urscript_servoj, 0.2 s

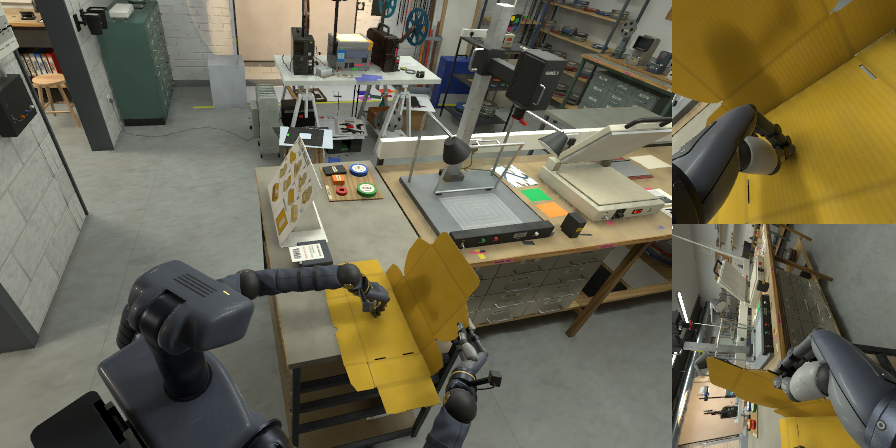R joints 22 34 -1 103 51 -40 106, 661 -288 1033, 62 76 17, 74 -51 -44, 0, tips 14 38 124, 21 49 125, 4 52 125, -13 53 122, -28 52 110. L joints 63 11 -59 78 41 -73 26, 639 -29 877, 1 0 -100, -87 49 -1, 0, tips 14 -48 122, 22 -48 125, 7 -49 124, -12 -51 122, -27 -53 110. Torso joints 630. Base. Camera -61 -377 1860, 61 48 -63, 66 -75 8
servoj([0.3765, 0.5954, -0.0152, 1.8021, 0.8955, -0.7018, 1.8540]) # right
rq_move(255) # right
set_thumb([0.014, 0.038, 0.124]) # right
set_index([0.021, 0.049, 0.125]) # right
set_middle([0.004, 0.052, 0.125]) # right
set_ring([-0.013, 0.053, 0.122]) # right
set_little([-0.028, 0.052, 0.110]) # right
servoj([1.1032, 0.1895, -1.0278, 1.3570, 0.7243, -1.2707, 0.4479]) # left
rq_move(255) # left
set_thumb([0.014, -0.048, 0.122]) # left
set_index([0.022, -0.048, 0.125]) # left
set_middle([0.007, -0.049, 0.124]) # left
set_ring([-0.012, -0.051, 0.122]) # left
set_little([-0.027, -0.053, 0.110]) # left
set_torso([0.630])
set_base([0.000, 0.000, 0.0000])

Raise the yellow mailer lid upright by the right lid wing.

servoj([0.3474, 0.5909, -0.0150, 1.8267, 0.8954, -0.6489, 1.8139]) # right
set_thumb([0.021, 0.081, 0.099]) # right
set_index([0.018, 0.023, 0.109]) # right
set_middle([0.004, 0.045, 0.122]) # right
set_ring([-0.012, 0.046, 0.119]) # right
set_little([-0.027, 0.048, 0.108]) # right
servoj([1.0992, 0.1879, -1.0302, 1.3490, 0.7246, -1.2651, 0.4449]) # left
set_thumb([0.021, -0.082, 0.099]) # left
set_index([0.019, -0.027, 0.112]) # left
set_middle([0.005, -0.039, 0.119]) # left
